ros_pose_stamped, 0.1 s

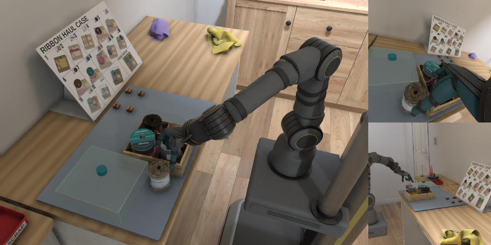R 409 262 122, 27 29 -92, 74 -68 0, 55, tips 12 -7 104, 13 85 105, 5 36 62. Base. Camera 180 770 749, 24 -70 -67, -95 -32 0
pose: {position: {x: 0.4088, y: 0.2616, z: 0.1219}, orientation: {x: -0.896, y: -0.395, z: -0.186, w: 0.080}}
gripper: {position: 0.0551}
thumb: {thumb_x: 0.0123, thumb_y: -0.0067, thumb_z: 0.1044}
index: {index_x: 0.0126, index_y: 0.0855, index_z: 0.1050}
middle: {middle_x: 0.0052, middle_y: 0.0364, middle_z: 0.0622}
base: {forward: 0.0000, left: 0.0000, turn_left: 0.000}

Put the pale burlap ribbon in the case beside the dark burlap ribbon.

pose: {position: {x: 0.4144, y: 0.2678, z: 0.1026}, orientation: {x: -0.896, y: -0.395, z: -0.186, w: 0.080}}
thumb: {thumb_x: 0.0124, thumb_y: -0.0068, thumb_z: 0.1047}
index: {index_x: 0.0122, index_y: 0.0859, index_z: 0.1055}
middle: {middle_x: 0.0052, middle_y: 0.0363, middle_z: 0.0615}
base: {forward: 0.0000, left: -0.0002, turn_left: 0.000}
